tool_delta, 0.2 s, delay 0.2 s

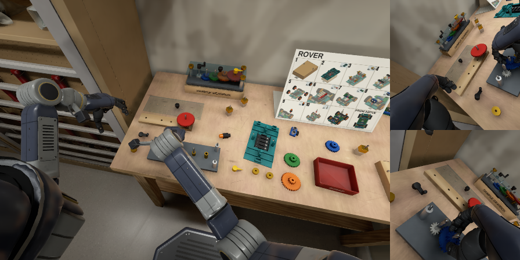R -90 630 359, 0 100 0, -2 0 100, 18, tips 15 31 124, 23 64 125, 6 64 124, -10 42 57, -22 41 51. L -292 522 405, 0 100 0, -60 0 -80, 90, tips 15 6 124, 24 -99 125, 7 -99 125, -10 -40 66, -21 -39 59. Base. Head 12 55. Camera 685, 0 82 57, 100 0 0

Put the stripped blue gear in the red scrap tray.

R499499484500500500485t502517495i498490497m500493498r500499500l501499501 L500500500500500500501t500500500i500499500m500500500r500500500l500499499 E500500
